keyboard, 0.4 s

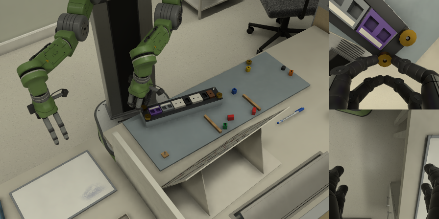R -422 1037 868, 0 100 0, 60 0 -80, 126, tips 18 -74 147, 18 74 147, -18 74 147, -18 -74 147. L -114 1061 990, -12 99 6, -47 0 -88, 17, tips 19 17 146, 18 -16 146, -18 -6 143, -18 6 143. Base. Camera 1129, -1 74 67, 100 2 0

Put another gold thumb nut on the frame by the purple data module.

L> d7 f1 w6 e32 z2 thumb 0 14 5 index 0 -17 6 middle 0 -10 4 ring 0 10 4
